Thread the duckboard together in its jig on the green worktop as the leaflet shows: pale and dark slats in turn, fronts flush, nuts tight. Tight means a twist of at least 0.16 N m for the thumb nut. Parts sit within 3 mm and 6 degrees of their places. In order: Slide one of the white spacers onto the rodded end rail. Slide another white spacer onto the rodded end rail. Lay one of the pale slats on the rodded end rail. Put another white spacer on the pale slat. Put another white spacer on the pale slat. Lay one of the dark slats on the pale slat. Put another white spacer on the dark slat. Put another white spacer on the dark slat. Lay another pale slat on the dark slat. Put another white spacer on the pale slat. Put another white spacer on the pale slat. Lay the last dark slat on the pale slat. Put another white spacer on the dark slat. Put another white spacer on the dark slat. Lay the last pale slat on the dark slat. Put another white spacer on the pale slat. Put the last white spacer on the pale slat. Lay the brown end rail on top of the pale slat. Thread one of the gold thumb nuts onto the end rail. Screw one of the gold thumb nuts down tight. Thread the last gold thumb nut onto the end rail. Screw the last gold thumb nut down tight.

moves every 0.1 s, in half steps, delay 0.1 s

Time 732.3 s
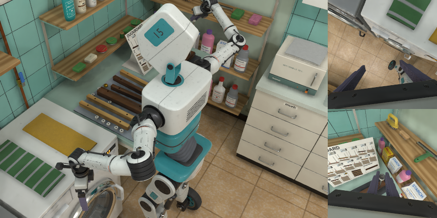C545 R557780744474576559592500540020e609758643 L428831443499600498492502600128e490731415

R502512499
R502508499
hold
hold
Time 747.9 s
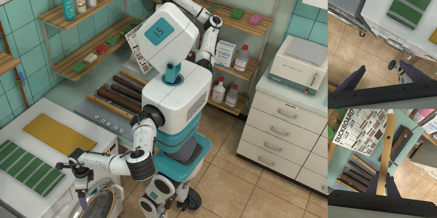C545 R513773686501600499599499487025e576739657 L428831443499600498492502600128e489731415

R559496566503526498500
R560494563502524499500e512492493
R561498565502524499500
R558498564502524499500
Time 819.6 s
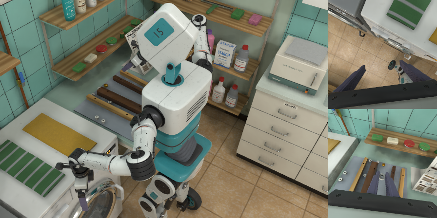C545 R454807643442576529545500589021e559741660 L428831443499600498492502600128e489731415

R559458549502508499500
R564458545502508499500
R565456539500508500500
R567458534499508498500
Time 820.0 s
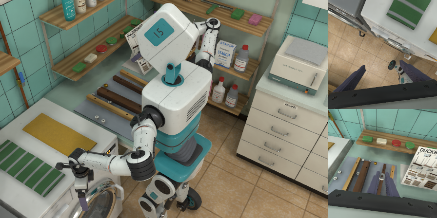C545 R467797654444576532550500587021e577745658 L428831443499600498492502600128e489731415

R569458533501508497500
R568456528502508499500
R570454523500510500500
R571454520499510498500
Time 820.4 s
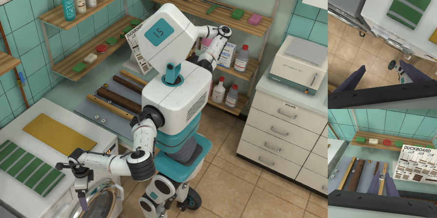C545 R482788660445576535554500584021e592754654 L427831443499600498492502600128e489731415

R571454518499508498500
R572454510501510497500
R572454506502510499500
R567458509500510500500
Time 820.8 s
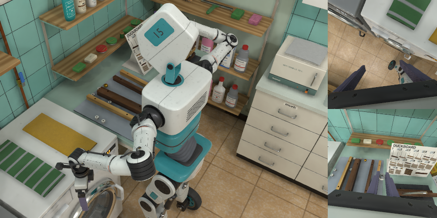C545 R498778663448576538559500580021e600763650 L428831443499600498492502600128e489731415

R562466521499512498500
R554478543501516497500
R548490562501518497500
R547500572500518500500
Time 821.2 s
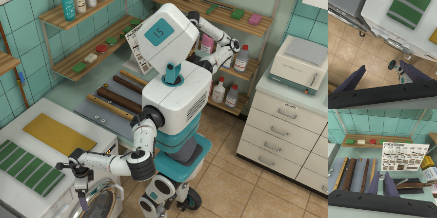C545 R512770668451576543566500575021e604768647 L428831443499600498492502600128e489731415

R548506574500518500500
R547506572502516499500
R543508565502514499500e506520490
R530516545500510500500
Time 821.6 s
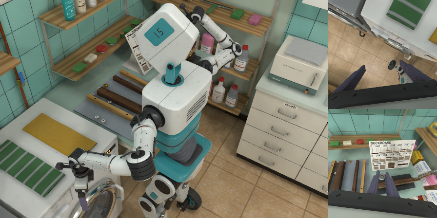C545 R522771684457577548575500566021e607772644 L428831443499600498492502600128e489731415

R516522525500506500500
R509520511502504499500
R504512503
R500506500
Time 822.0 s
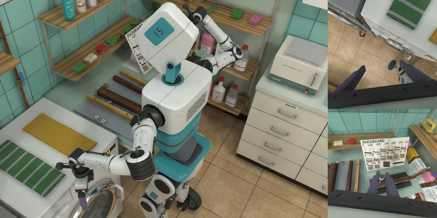C545 R527775691460577550578500562021e608776642 L428831443499600498492502600128e489731415

hold
hold
hold
R497502499
R494504501
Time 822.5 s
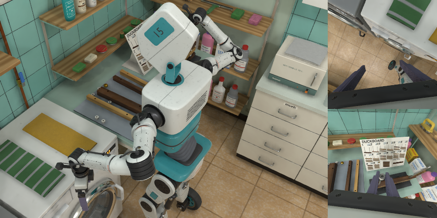C545 R527776691460577550578500562021e608776641 L428831443499600498492502600128e489730415

R494504501
R497504502
R498506501
R500506500
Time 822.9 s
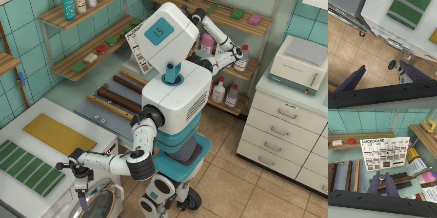C545 R526776691460577550578500562021e608776641 L428831443499600498492502600128e489730415

R500508500
R500508500
R500510500
R500510500
